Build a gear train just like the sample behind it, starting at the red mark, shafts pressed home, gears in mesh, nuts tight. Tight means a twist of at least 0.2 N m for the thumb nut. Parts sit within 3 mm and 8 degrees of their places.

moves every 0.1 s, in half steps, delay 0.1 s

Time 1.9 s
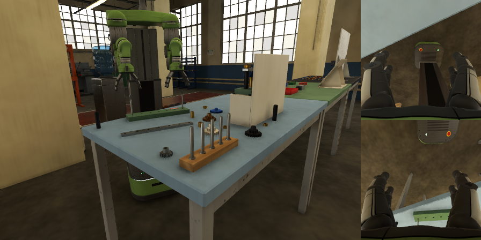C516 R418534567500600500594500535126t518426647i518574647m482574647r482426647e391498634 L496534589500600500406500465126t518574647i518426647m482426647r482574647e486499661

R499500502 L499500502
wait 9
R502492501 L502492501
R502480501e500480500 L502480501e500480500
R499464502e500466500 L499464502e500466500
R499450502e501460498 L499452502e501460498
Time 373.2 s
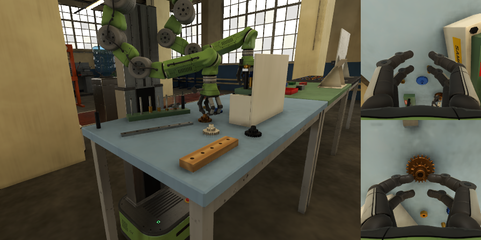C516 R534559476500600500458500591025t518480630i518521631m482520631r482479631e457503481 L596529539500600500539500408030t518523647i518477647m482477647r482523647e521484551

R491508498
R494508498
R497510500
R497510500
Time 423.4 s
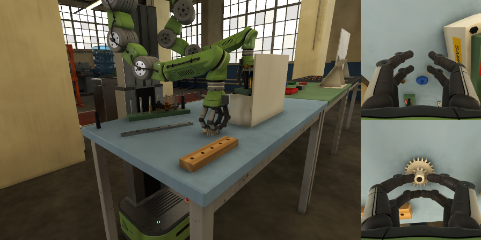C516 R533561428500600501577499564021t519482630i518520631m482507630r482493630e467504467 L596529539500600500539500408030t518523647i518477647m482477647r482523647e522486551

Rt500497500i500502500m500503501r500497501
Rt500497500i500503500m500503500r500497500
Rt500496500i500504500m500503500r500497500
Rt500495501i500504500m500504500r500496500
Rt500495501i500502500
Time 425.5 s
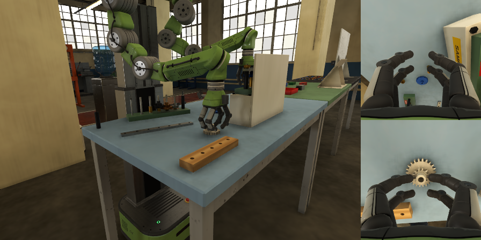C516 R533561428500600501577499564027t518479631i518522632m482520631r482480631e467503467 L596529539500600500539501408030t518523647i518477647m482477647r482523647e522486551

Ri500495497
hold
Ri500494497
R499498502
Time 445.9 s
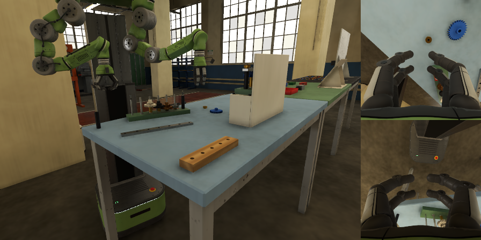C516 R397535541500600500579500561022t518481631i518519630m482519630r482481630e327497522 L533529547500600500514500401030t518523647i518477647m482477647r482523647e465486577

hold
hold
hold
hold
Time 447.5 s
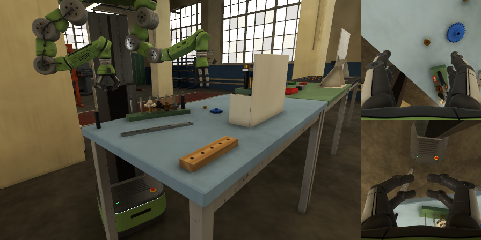C516 R397535540500600500579500561022t518481631i518519630m482519630r482481630e326497521 L533529547500600500514500401126t518574647i518427647m482427647r482573647e465486578

Lt500500499
L500500500t500495500i500503500m500503500r500497500
L509504494500498500500t500490500i500509500m500509500r500491500
L521508485500496500500t500488500i500511500m500511500r500488500
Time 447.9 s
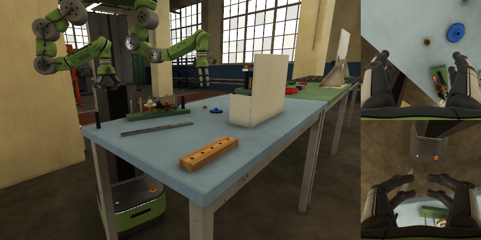C516 R397535540500600500579500561022t518481631i518519630m482519630r482481630e326497521 L533530546500600501514501401124t518570647i518430647m482430647r482570647e466486577

L529512477500492500500t500490500i500510500m500511500r500489500
L537514470500490500500t500493499i500510499m500510499r500489499
L546518464498488499500t500495500i500510500m500511500r500489500
L554520460498488499500t500495500i500510500m500511500r500489500
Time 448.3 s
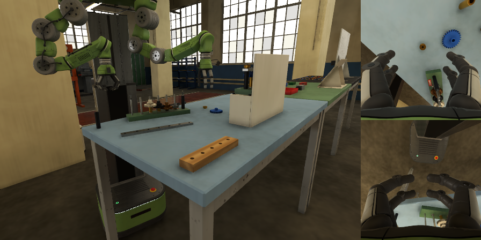C516 R397535540500600500579500561022t518481631i518519630m482519630r482481630e326497521 L541533540499600501521501402099t518558647i518443647m482444647r482556647e474487573

L555520459498486499500t500494500i500511500m500512500r500488500
L556520457500486497500t500493500i500511499m500511497r500488496
L558520455500486497500t500492500i500511495m500511493r500488492
L558522455498486499500t500492500i500512489m500512487r500488486
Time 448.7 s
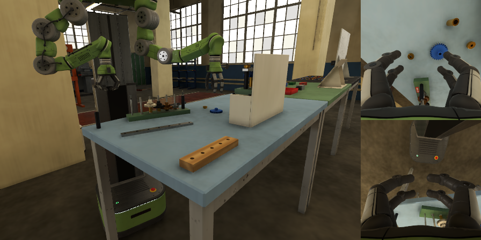C516 R397535540500600500579500561022t518481631i518519630m482519630r482481630e326497521 L554538530499600501531502405079t518551647i518456646m482458644r482541643e487488565

R499500502 L556524457498484499500t500491497i500513485m500512486r500489487
L554526460498484496500t500491494i500511488m500511490r500490491
L546534464498490496500t500491490i500510493m500510495r500490496
L538540468t500490488i500509498m500509499r500494499
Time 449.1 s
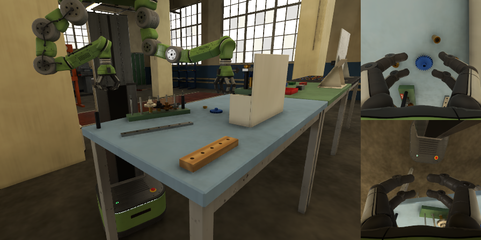C516 R397535540500600500579500561022t518481631i518519630m482519630r482481630e327497521 L566544522499600501540502409052t518539641i518471631m482472631r482528631e499486558

L528542476497498498500t500489490i500506500m500505500r500495500
L516538485t500491493i500505500m500504500r500497500
L509530492t500493497i500502500
L506518495t500493499m500501500
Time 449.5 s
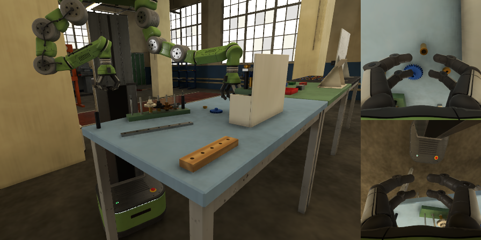C516 R397535540500600500579500561022t518481631i518519630m482519630r482481630e327497520 L570552518499600501541501409035t518528631i518477631m482477631r482523631e504485555

L502508497t500500499i500504499m500503499r500496499
Lt500499498i500507497m500507497r500493497
Lt500501500i500501500m500501500r500499500
Lt500496500i500502499m500502499r500497499
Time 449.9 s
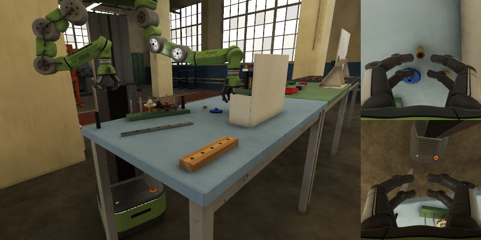C516 R397535540500600500579500561022t518481631i518519630m482519630r482481630e327497521 L571554517500600500541500409027t518525629i518482629m482482629r482518629e504486555

Lt500497502i500496502m500496502r500504502
Lt500497501i500497501
hold
hold
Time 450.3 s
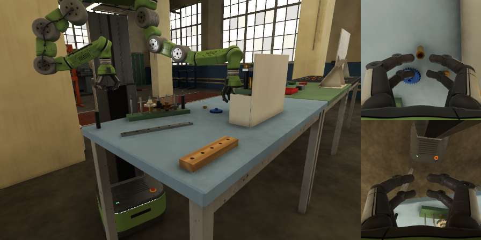C516 R397535540500600500579500561022t518481631i518519630m482519630r482481630e327497521 L571554517500600500541500409027t518522631i518479631m482479631r482521631e504486555

L498506503m500499500
L498512503
L498516503
L496516502
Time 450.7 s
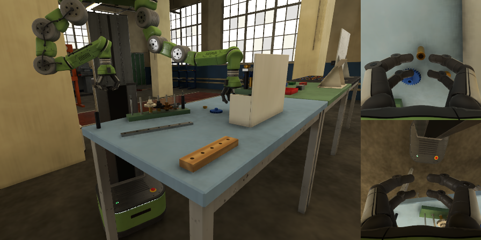C516 R397535540500600500579500561022t518481631i518519630m482519630r482481630e327497521 L571556517500600500541500409027t518522631i518478631m482478631r482522631e504486555

L496514502
L497512500
L497508500
hold
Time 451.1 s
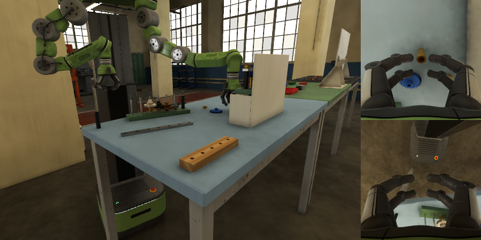C516 R397535540500600500579500561022t518481631i518519630m482519630r482481630e327497521 L571559517499600500541500409027t518522631i518478631m482478631r482522631e504487555

hold
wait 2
Lt500497500i500503500m500503500r500497500
Lt500495500i500505500m500505500r500495500
Lm500505500r500495500
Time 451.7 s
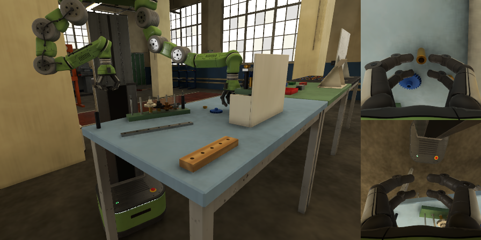C516 R397535540500600500579500561022t518481631i518519630m482519630r482481630e327497521 L571560517500600500541500409021t518518631i518481631m482481631r482519631e504487555

Lt500496500i500505500m500505500r500495500
Li500505500m500505500r500495500
Lt500497500
Lt500502499i500501499m500501499r500499499
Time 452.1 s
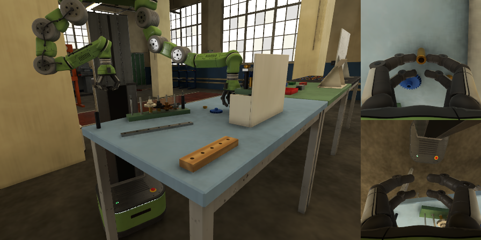C516 R397535540500600500579500561022t518481631i518519630m482519630r482481630e327497521 L571559517500600500541500409015t518516631i518485631m482486631r482514631e504487555

Lt500499498i500504498m500503498r500497498
Lt500496497i500508496m500507496r500493496
L499498502t500494496i500509495m500509495r500491495
hold
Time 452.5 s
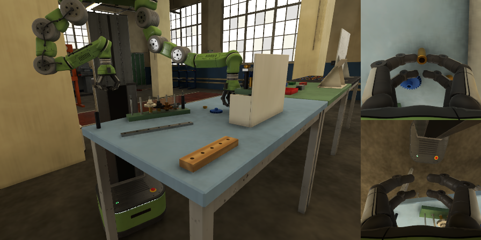C516 R397535540500600500579500561022t518481631i518519630m482519630r482481630e327497521 L571560517500600500541500409012t518516630i518487630m482491627r482509627e504487555

Lt500493497i500510496m500506498r500494498
Li500509496m500503500r500497500
Lt500494498
Lt500496499i500507497m500501501r500500501
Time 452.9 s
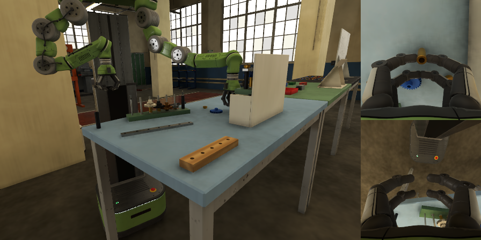C516 R397535540500600500579500561022t518481631i518519630m482519630r482481630e327497521 L571560517500600500541500409012t518515630i518487630m482493627r482506627e504487555

L499496502t500497499i500505498m500499501r500501501
L499494502t500498499i500504498m500498501r500502501
L497490500t500498499i500503499m500497501r500503501
L497488500m500497501r500503501
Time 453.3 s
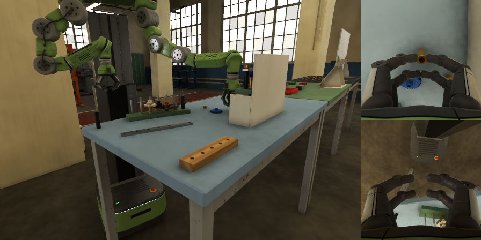C516 R397535540500600500579500561022t518481631i518519630m482519630r482481630e327497521 L571558517500600500541500409013t518516631i518487631m482491629r482509629e504487555

L497488500t500499499i500502499m500497501r500503501
L499488502r500502501
L499486502t500499500m500498501
L499486502r500501501
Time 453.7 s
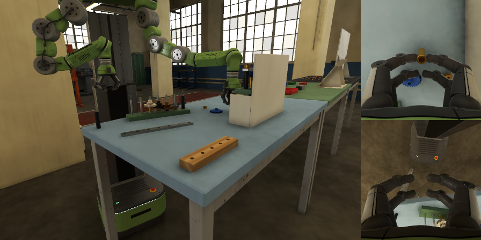C516 R397535540500600500579500561022t518481631i518519630m482519630r482481630e327497521 L571556517500600500541500409014t518516631i518486631m482489630r482511630e503487555

hold
Lt500498499m500501500
hold
hold
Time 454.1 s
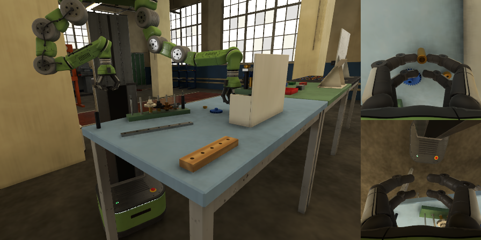C516 R397535540500600500579500561022t518481631i518519630m482519630r482481630e327497521 L571556517500600500541500409014t518516631i518486631m482489630r482511630e503486555

L494490501
L490480500r500499500
L483470500
L477464501
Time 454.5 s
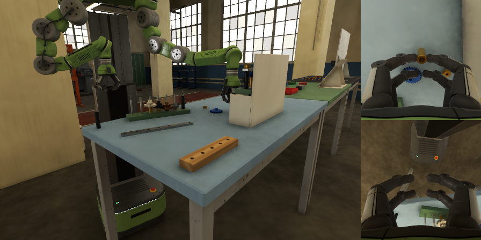C516 R397535540500600500579500561022t518481631i518519630m482519630r482481630e327497521 L568551517500600500541500409014t518516631i518486631m482490630r482511630e502487555

L468462496
L458464489m500499500r500501500
L449472482
L442478477
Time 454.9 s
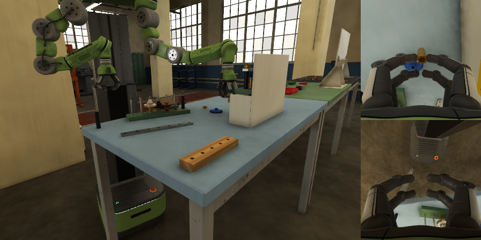C516 R397535540500600500579500561022t518481631i518519630m482519630r482481630e327497521 L561545515500600500541500409014t518516631i518486631m482489630r482511630e495488556

L433482473
L425484470r500499500
L419486465t500497498i500503498m500501499r500499499
L414484462500500500500
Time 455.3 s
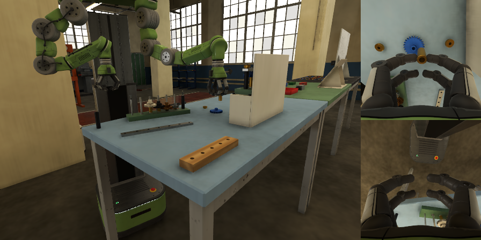C516 R397535540500600500579500561022t518481631i518519630m482519630r482481630e327497521 L545542508500600500541500409014t518516631i518486631m482489630r482511630e486490557

L410484461t500497499m500501500
L410484461m500501500r500499500
L410484461t500497499i500505498m500501500r500499500
L411482459
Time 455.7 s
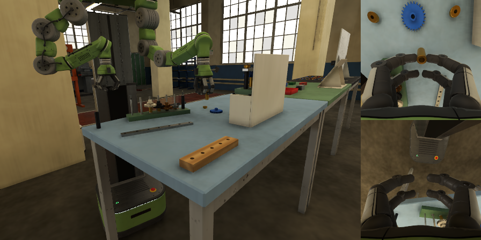C516 R397535540500600500579500561022t518481631i518519630m482519630r482481630e327497521 L524538498501600500541499409013t518515631i518486631m482490629r482510629e476492557

L411482459499500502500t500498499i500504499
L410484461i500503499m500499500r500501500
L410484461t500499499i500502499
L412482461m500498501r500502501
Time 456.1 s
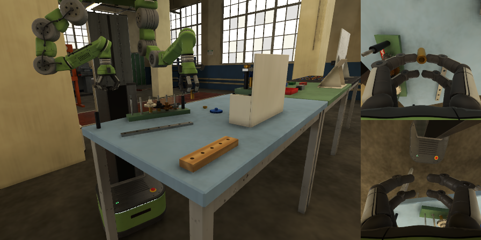C516 R397535540500600500579500561022t518481631i518519630m482519630r482481630e327497521 L504534489501600499541499409013t518516631i518486631m482489629r482510629e469492556

L411482462500500500500
L412484465498500499500
L410484464
L412484465
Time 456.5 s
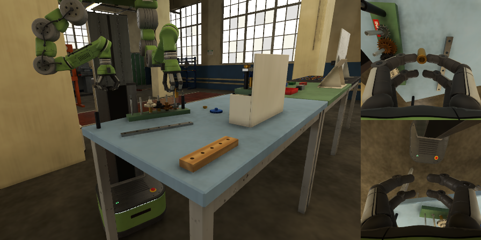C516 R397535540500600500579500561022t518481631i518519630m482519630r482481630e327497521 L488532481502600499541498409014t518516631i518486631m482488630r482511630e463491553

L410484471m500501500
L407486481
L409490505
L416494530t500498499i500503498r500499499e473498537
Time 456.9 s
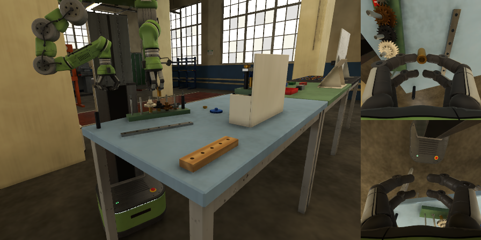C516 R397535540500600501579499561022t518481631i518519630m482519630r482481630e327497521 L466529478502600499541498409014t518516631i518486631m482489630r482511630e457491551

L428498544
L442498549
L451500546m500500499
L459498539
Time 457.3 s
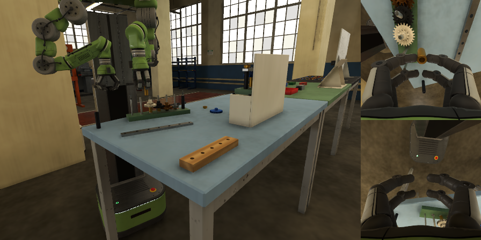C516 R397535540500600500579499561022t518481631i518519630m482519630r482481630e326496521 L453529488502600498541497409013t518516631i518487630m482489630r482511629e453491561

L468500534t500497499i500503499
L474502528m500501500r500499500
L482504521i500504499
L488502516i500504498
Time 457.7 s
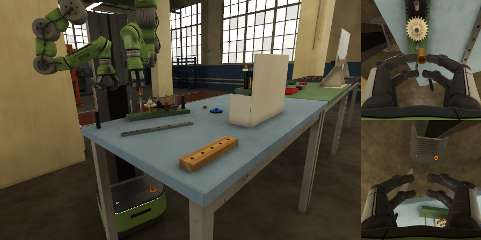C516 R397535540500600500579499561022t518481631i518519630m482519630r482481630e326496521 L448529493502600498541498409013t518515631i518486631m482490629r482510629e452492566

Lt500498499
Lt500499499i500503498m500499500r500501500
hold
Li500502499m500498501r500502501
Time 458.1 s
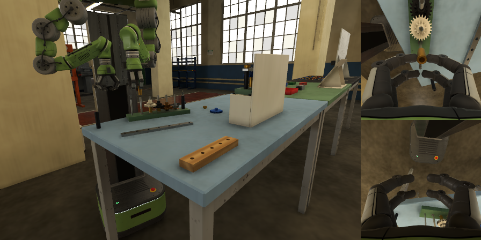C516 R397535540500600500579499561022t518481631i518519630m482519630r482481630e326496521 L447529493502600499541498409013t518516631i518487630m482490629r482510629e452492567

hold
Lr500500501
Lt500498499i500503499m500501500r500499500
L500500503
